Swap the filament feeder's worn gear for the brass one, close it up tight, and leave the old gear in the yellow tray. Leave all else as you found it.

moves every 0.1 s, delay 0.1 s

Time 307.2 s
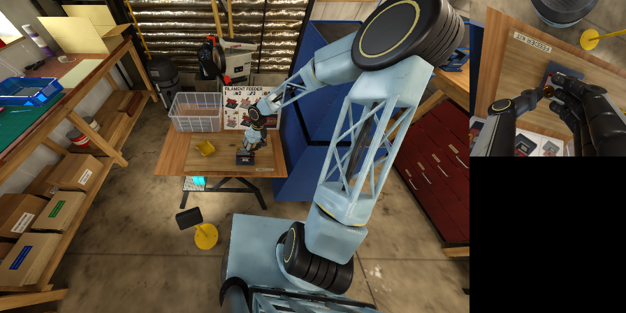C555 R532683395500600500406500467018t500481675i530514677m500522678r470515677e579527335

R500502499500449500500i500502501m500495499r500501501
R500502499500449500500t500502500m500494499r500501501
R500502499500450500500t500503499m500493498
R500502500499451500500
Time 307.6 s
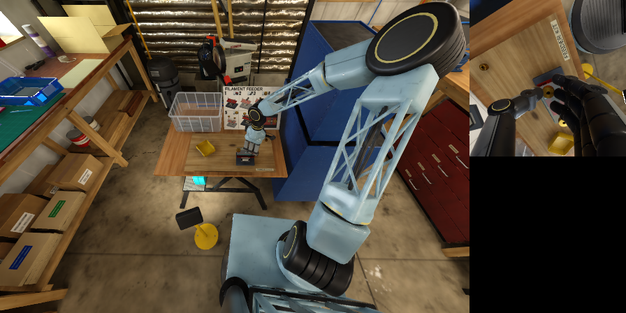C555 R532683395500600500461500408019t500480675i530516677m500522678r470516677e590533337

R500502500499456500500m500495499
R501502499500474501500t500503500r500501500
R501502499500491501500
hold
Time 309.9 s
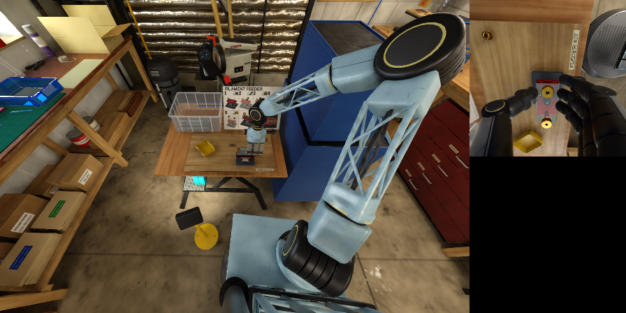C555 R532683395500600500489500401036t500469676i530529678m500528678r470528678e597537339

R500500500500549500500
R500499500500549500500
R500499500500549500500
R500499500500549500500
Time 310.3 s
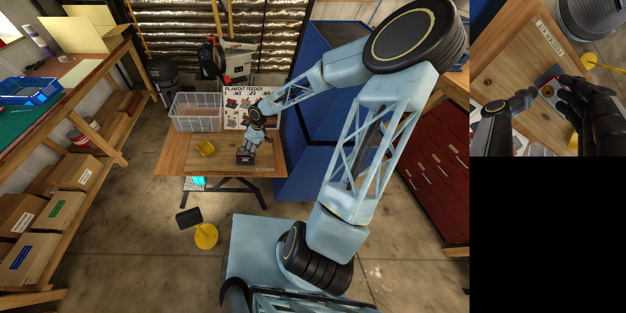C555 R532683395500600500425500434036t500469676i530529678m500528678r470528678e587531336

R501500500500549500500
R500500500500550500500
R500500500500551500500
R500500500500552499500
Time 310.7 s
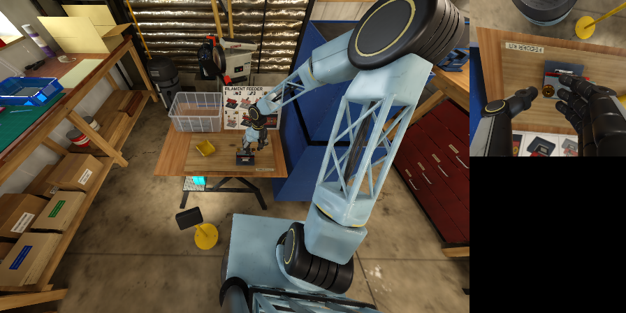C555 R532683395499600500400499502036t500469676i530529678m500528678r470528678e576526334

R500500500500552499500
R499500500500551500500
R500499499500551500500
R500499499500552500500
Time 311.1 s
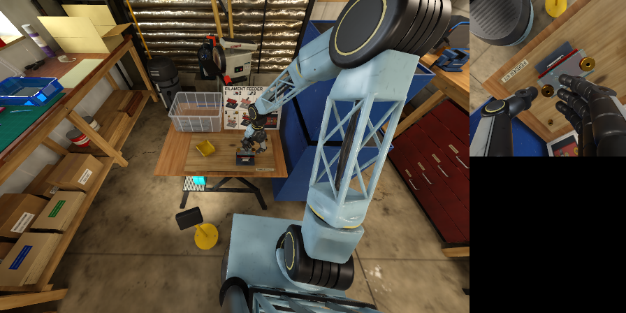C555 R532683395500600500430500572036t500469676i530529678m500528678r470528678e565523332

R500499500500552500500
R500500500500551500500e481497497
R500500500500551500500
R500500499500552500500
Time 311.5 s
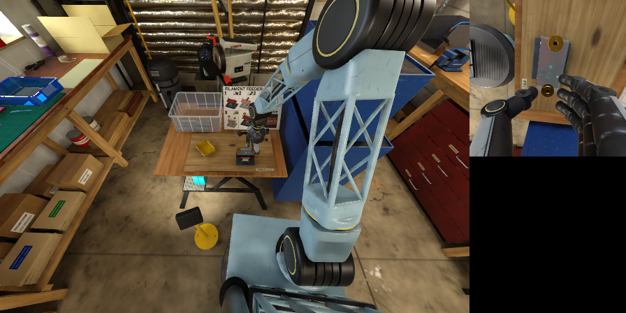C555 R532683395500600500501500600036t500469676i530529678m500528678r470528678e555521330

R499500499500552500500
R500500500500552499500
R501500500500551499500
R500500500500551500500
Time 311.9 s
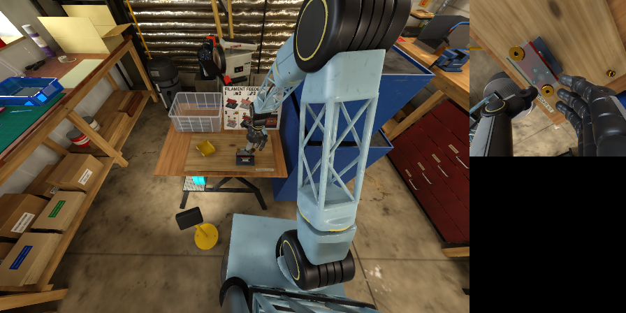C555 R532683395500600500571500570036t500469676i530529678m500528678r470528678e546521328

R500500500500552500500
R500500500500552499500
R500501500500551499500
R500502500500551500500
